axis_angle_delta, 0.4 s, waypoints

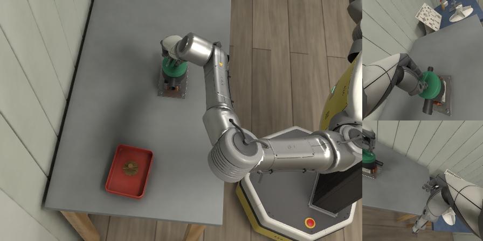R 532 -225 235, 0 0 -100, 100 0 0, 104, tips 9 -10 133, 25 112 135, 7 113 135, -11 113 131. L 661 96 129, 1 0 -100, -81 58 0, 0, tips 17 -41 133, 16 -66 136, 7 -49 68, -11 -46 60. Base. Camera 404 839 1245, 12 -44 -89, -92 -38 6

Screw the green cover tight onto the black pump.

right position: 0.1 -0.1 -0.1
left position: 0.3 -0.1 0.1; rotation: 0.00 0.01 1.00 24.4; gripper: 0.2; thumb: 0.0 0.1 -0.1; index: -0.1 -0.2 0.0; middle: 0.0 0.0 0.0; ring: 0.0 0.1 0.1
base: 0.0 0.0 0.0
